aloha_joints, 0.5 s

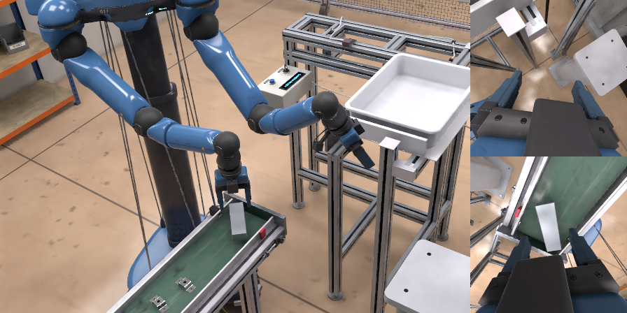R joints -45 52 50 0 -102 49, 524 227 118, 0 0 -100, -6 -100 0, 72. L joints 32 42 86 -27 -110 46, 535 618 235, -2 50 -87, 100 4 0, 94. Torso joints 740. Camera 1808 184 1276, -79 4 -61, 13 99 -11
[0.564, 0.739, 1.500, -0.479, -1.918, 0.804, 1.00, -0.784, 0.911, 0.870, -0.002, -1.781, 0.847, 0.77, 0.740]

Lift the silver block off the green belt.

[0.565, 0.755, 1.505, -0.483, -1.936, 0.794, 1.00, -0.784, 0.917, 0.889, -0.002, -1.805, 0.848, 0.77, 0.696]
